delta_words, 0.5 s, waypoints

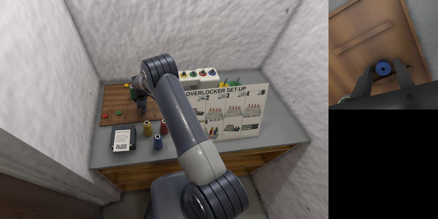R -120 788 577, 0 100 0, -4 0 -100, 40. Base. Head -7 54. Camera 817, 0 81 59, 100 0 0

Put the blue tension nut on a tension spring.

R down 6 tipaway 0 close 40 E500500
